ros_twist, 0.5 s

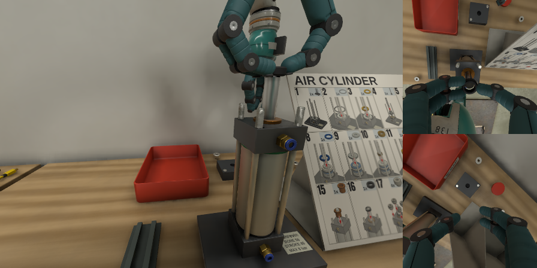R 546 -197 201, 0 -1 -100, 66 -76 1, 34, tips 0 -26 145, 12 25 147, -12 25 146. L 370 -121 252, 2 -8 -100, 2 -100 8, 17, tips 0 19 129, 12 -15 131, -12 -15 130. Base. Head -9 17. Camera 200 -14 241, 94 -14 -30, -15 -99 0

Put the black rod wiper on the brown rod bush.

right_twist: {linear: {x: 0.000, y: 0.000, z: 0.000}, angular: {x: 0.00, y: 0.00, z: 0.00}}
right_gripper: {position: 0.034}
right_thumb: {thumb_x: 0.000, thumb_y: 0.000, thumb_z: 0.000}
right_index: {index_x: 0.000, index_y: 0.000, index_z: 0.000}
right_middle: {middle_x: 0.000, middle_y: 0.000, middle_z: 0.000}
left_twist: {linear: {x: 0.000, y: -0.001, z: -0.011}, angular: {x: 0.00, y: 0.00, z: 0.00}}
left_gripper: {position: 0.002}
left_thumb: {thumb_x: 0.000, thumb_y: 0.000, thumb_z: 0.000}
left_index: {index_x: 0.000, index_y: 0.000, index_z: 0.000}
left_middle: {middle_x: 0.000, middle_y: 0.000, middle_z: 0.000}
cmd_vel: {linear: {x: 0.000, y: 0.000}, angular: {z: 0.000}}
head: {pan: 0.00, tilt: 0.00}
